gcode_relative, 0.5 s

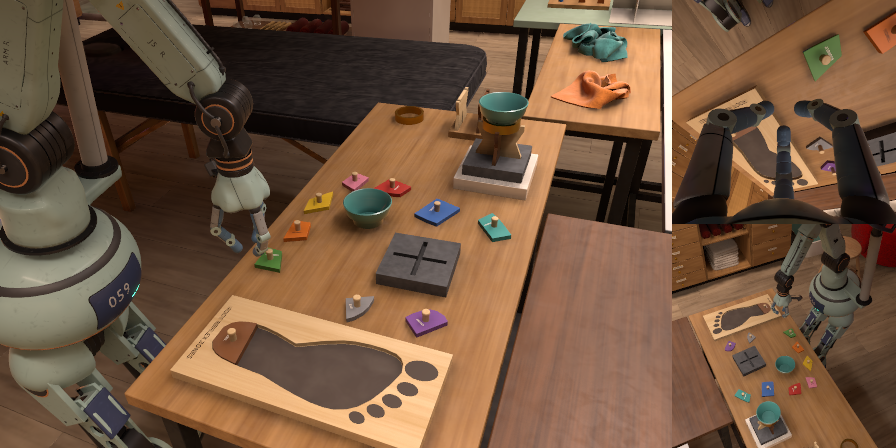R 347 47 959, 1 -1 -100, 88 47 0, 28, tips 0 -22 147, 19 11 147, -20 11 146. Base. Camera 779 -671 1570, -29 76 -58, 95 30 -7

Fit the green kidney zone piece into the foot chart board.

G91 G1 X-8.4 Y65.2 Z-23.7 A0.3 B-0.1 C9.5 S28.2
